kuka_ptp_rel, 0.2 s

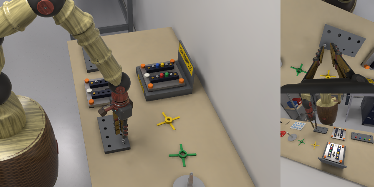R joints 5 9 43 105 1 23 -27, 475 -33 82, 1 1 -100, -35 94 0, 24. Torso joints 265. Base. Camera 308 -1055 1298, 17 70 -69, 97 -23 0

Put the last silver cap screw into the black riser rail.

PTP_REL {A1 1.25, A2 0.88, A3 0.40, A4 -0.48, A5 0.79, A6 -0.75, A7 -8.39}
